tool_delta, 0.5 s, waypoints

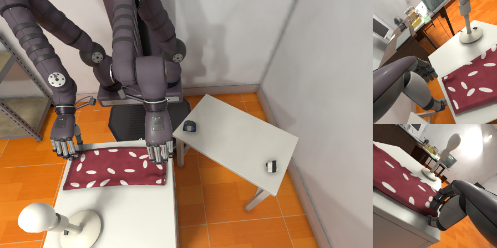R -404 680 347, 3 95 -32, 8 -32 -94, 22, tips 15 23 140, 21 60 141, 4 59 141, -12 61 136, -27 63 121. L -91 566 308, 0 100 6, -8 -6 100, 60, tips 15 -4 139, 21 -79 140, 4 -80 140, -12 -80 136, -28 -83 120. Camera 1381, 1 82 58, 100 -1 0

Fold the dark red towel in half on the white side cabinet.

R494477498481500500478t502519495i499489497m501493498r500491500l500492500 L500500500500500500501t500501500i500499500m500500500l500500500
